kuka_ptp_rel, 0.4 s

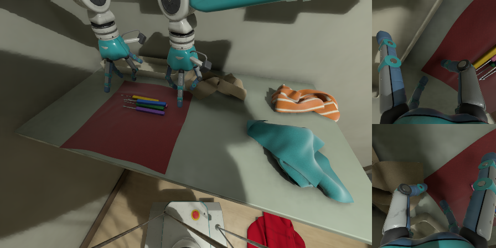R joints 72 6 -74 52 69 -78 -24, 504 8 805, 5 -1 -100, 10 100 -1, 40, tips 0 -27 123, 96 0 109, 0 27 123, -94 0 110. L joints 85 33 -113 62 -70 51 -72, 565 214 806, 5 -1 -100, -37 -93 -1, 40, tips 0 27 123, 92 0 112, 0 -27 123, -95 0 110. Torso joints 469. Base. Head 0 52. Camera 152 0 1055, 61 0 -79, 0 -100 0

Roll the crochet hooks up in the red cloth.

R: PTP_REL {A1 0.09, A2 -1.68, A3 0.50, A4 -3.65, A5 0.94, A6 0.27, A7 -2.25}
R: GRIP(40.1)
L: PTP_REL {A1 -1.00, A2 -1.76, A3 0.78, A4 -3.64, A5 1.45, A6 2.45, A7 -2.30}
L: GRIP(40.8)
